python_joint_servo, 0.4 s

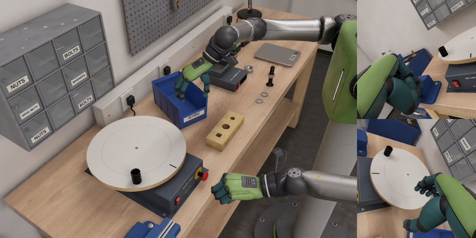R joints 90 0 -68 75 55 -84 46, 598 149 288, 4 1 -100, 91 42 4, 68, tips 15 7 125, 21 89 126, 4 90 125, -12 91 122, -27 93 108. L joints 63 103 -82 122 -1 -22 99, 499 468 185, 57 -4 -82, -82 -11 -57, 0, tips 21 -44 80, 18 -46 124, 6 -43 74, -10 -40 66, -22 -39 60. Camera 498 1039 973, 13 -74 -66, -99 -14 -4
right.servo_j([1.562, -0.009, -1.195, 1.309, 0.954, -1.461, 0.798])
right.gripper.move(0.068)
right.move_thumb(0.015, 0.007, 0.125)
right.move_index(0.021, 0.089, 0.126)
right.move_middle(0.004, 0.090, 0.125)
right.move_ring(-0.012, 0.091, 0.122)
right.move_little(-0.027, 0.093, 0.108)
left.servo_j([1.108, 1.789, -1.430, 2.131, -0.020, -0.384, 1.733])
left.gripper.move(0.000)
left.move_thumb(0.021, -0.044, 0.080)
left.move_index(0.018, -0.046, 0.124)
left.move_middle(0.006, -0.043, 0.074)
left.move_ring(-0.010, -0.040, 0.066)
left.move_little(-0.022, -0.039, 0.060)

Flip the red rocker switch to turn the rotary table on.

right.servo_j([1.626, -0.107, -1.343, 1.126, 1.024, -1.299, 0.816])
right.gripper.move(0.072)
right.move_thumb(0.015, 0.003, 0.125)
right.move_index(0.021, 0.090, 0.126)
left.servo_j([1.346, 1.650, -1.855, 1.991, -0.927, -0.461, 2.464])
left.move_index(0.017, -0.048, 0.125)
left.move_ring(-0.010, -0.040, 0.067)
